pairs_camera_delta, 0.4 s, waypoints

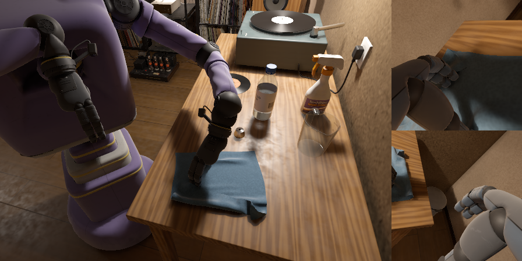R -241 -20 535, 4 72 69, 48 59 -64, 83, tips 17 -11 104, 26 92 107, 7 92 107. L 26 113 681, 3 74 67, 52 -58 62, 83, tips 17 15 103, 26 -93 106, 7 -93 106. Camera 566, -4 -72 -69

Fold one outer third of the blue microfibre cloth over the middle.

R: position x=+0 y=+0 z=+0 rotation rx=+0.0 ry=+0.0 rz=-0.1 | L: position x=-1 y=+2 z=+2 rotation rx=-0.3 ry=-0.1 rz=+0.2 grip=-9 thumb thumb_x=+0 thumb_y=-8 thumb_z=+3 index index_x=+0 index_y=+0 index_z=+0 middle middle_x=+0 middle_y=+1 middle_z=+0
